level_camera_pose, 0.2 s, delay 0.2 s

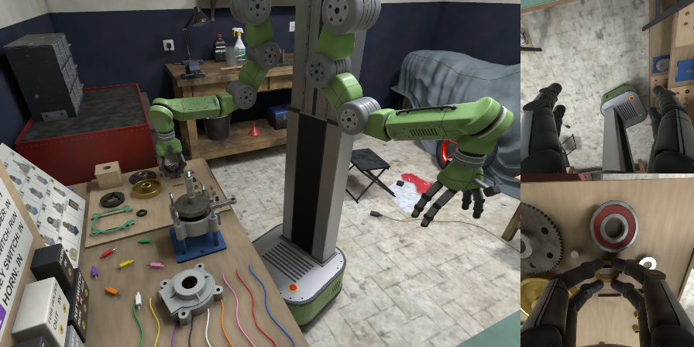R -348 612 1009, 0 100 0, 92 0 40, 9, tips 19 -12 145, 18 13 145, -18 12 145, -18 -13 146. L 470 488 594, 0 100 0, -98 0 -20, 126, tips 18 74 147, 18 -74 147, -18 -74 147, -18 74 147. Base. Camera 645, 0 52 85, 100 1 0
R413653502500600500592500540009t500500500i500500500m500500500r500500500 L618622398500600500402500480126t500500500i500500500m500500500r500500500 B500500500

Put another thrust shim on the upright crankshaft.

R413647502500600500592500540000t500502499i500495498m500494498r500506498
